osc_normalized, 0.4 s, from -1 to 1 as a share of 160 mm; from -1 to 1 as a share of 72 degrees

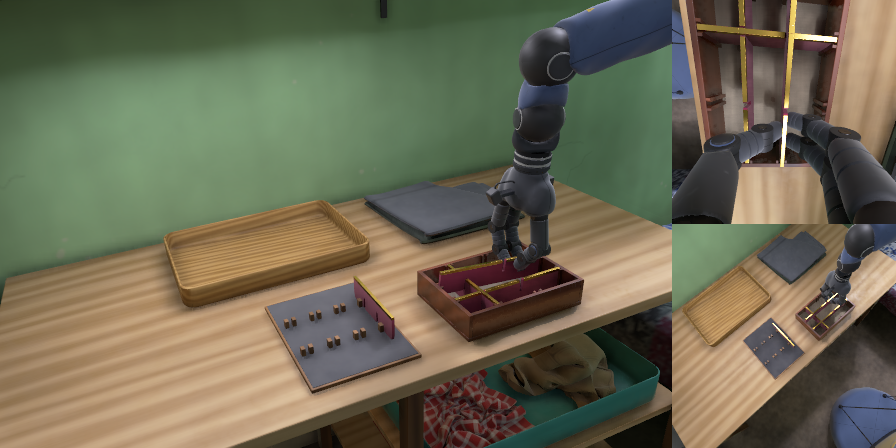R 729 -51 62, 7 3 -100, 98 16 7, 0, tips 0 -11 176, 15 10 178, -15 10 178. Camera -90 453 579, 89 -19 -43, -23 -97 -6

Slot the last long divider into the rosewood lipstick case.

[0.003, 0.009, -0.029, 0.000, 0.000, 0.000, 0.92, 0.000, -0.099, 0.036, 0.000, 0.094, 0.034, 0.000, 0.088, 0.029]
